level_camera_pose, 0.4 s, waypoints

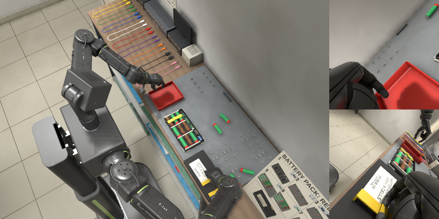R 114 1329 424, -6 99 8, -51 -10 85, 4, tips 15 27 90, 15 49 92, 6 37 53, -9 36 47, -18 35 43. L -120 1268 912, 9 99 4, -92 10 -38, 12, tips 13 -22 105, 13 -57 106, 6 -37 62, -8 -34 55, -18 -33 50. Base. Camera 1370, -6 85 52, 100 7 0
R528832356494599508449490585004t500500500i500500500m500500500r500500500l500500500 L470817478509599504408510462012t500500500i500500500m500500500r500500500l500500500 B500500500

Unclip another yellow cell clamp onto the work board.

R529833356494600508449490586000t501511495i503486491r500499500 Li501500500r500499500
